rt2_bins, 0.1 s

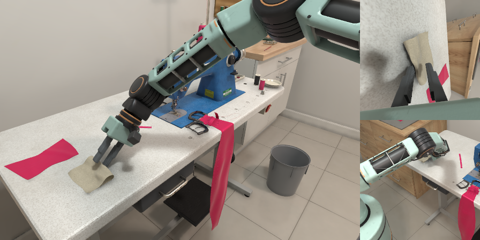R 713 166 19, 9 70 -71, 10 70 71, 23. Camera 237 392 425, 57 -66 -48, -75 -66 2

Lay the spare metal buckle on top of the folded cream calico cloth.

0 124 114 136 124 139 117 182
